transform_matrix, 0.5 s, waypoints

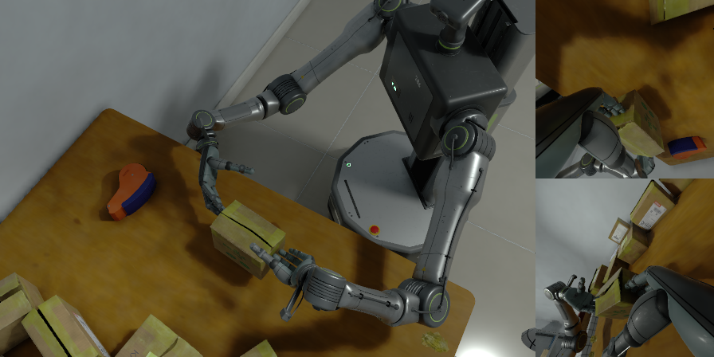R 709 177 901, -65 76 1, 73 63 -26, 114, tips 18 -13 147, 25 124 148, 5 127 148, -15 125 145, -33 123 122. L 678 398 937, 55 -81 -23, 34 -3 94, 114, tips 18 13 147, 25 -116 150, 5 -121 149, -15 -125 145, -33 -123 122. Camera 751 829 2127, -10 -48 -87, -97 25 -3
right matrix: 0.203 0.728 -0.654 0.709 0.163 0.634 0.756 0.177 0.966 -0.260 0.010 0.901; gripper: 0.114; thumb: 0.018 -0.013 0.147; index: 0.025 0.124 0.148; middle: 0.005 0.127 0.148; ring: -0.015 0.125 0.145; little: -0.033 0.123 0.122
left matrix: 0.767 0.339 0.545 0.678 0.589 -0.034 -0.808 0.398 -0.255 0.940 -0.225 0.937; gripper: 0.114; thumb: 0.018 0.013 0.147; index: 0.025 -0.116 0.150; middle: 0.005 -0.121 0.149; ring: -0.015 -0.125 0.145; little: -0.033 -0.123 0.122

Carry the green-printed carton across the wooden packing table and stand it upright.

right matrix: 0.209 0.807 -0.552 0.764 0.151 0.531 0.834 0.105 0.966 -0.258 -0.011 0.885; middle: 0.006 0.125 0.150
left matrix: 0.787 0.330 0.522 0.756 0.561 -0.030 -0.827 0.310 -0.257 0.944 -0.208 0.921; gripper: 0.099; index: 0.025 -0.110 0.152; middle: 0.004 -0.119 0.150
